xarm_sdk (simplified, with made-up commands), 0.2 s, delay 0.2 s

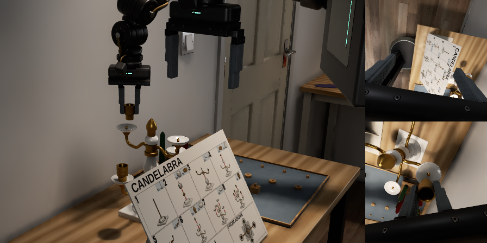R 626 -217 1089, 0 0 -100, 99 12 0, 28. L 419 294 1308, 0 0 -100, 87 -50 0, 110. Camera 399 1167 1507, 5 -95 -31, -100 -7 3
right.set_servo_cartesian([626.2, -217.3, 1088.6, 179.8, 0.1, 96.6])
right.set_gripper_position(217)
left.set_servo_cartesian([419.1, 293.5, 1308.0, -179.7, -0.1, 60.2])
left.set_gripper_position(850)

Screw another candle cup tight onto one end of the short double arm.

right.set_servo_cartesian([629.6, -212.7, 1086.0, 179.9, -0.1, 96.5])
right.set_gripper_position(136)
left.set_servo_cartesian([419.2, 294.8, 1307.6, -179.7, -0.1, 60.2])
